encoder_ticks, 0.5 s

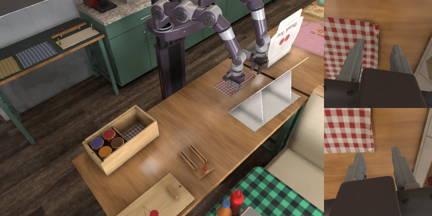R joints -18 83 -6 71 0 34 -81, 527 -35 65, -3 0 -100, 99 15 -3, 43. L joints 1 65 19 71 0 26 84, 509 200 69, -2 0 -100, 100 -9 -2, 43. Torso joints 854. Base. Camera 1223 -981 1092, -60 36 -71, 60 79 -10
1842,2991,1978,2852,2053,2435,1130,43,2062,2792,2262,2856,2043,2344,3003,43,854,0,0,2048

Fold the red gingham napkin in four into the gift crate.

1819,2957,1994,2893,2049,2402,961,43,2039,2703,2325,2971,2017,2241,2854,43,854,0,0,2048
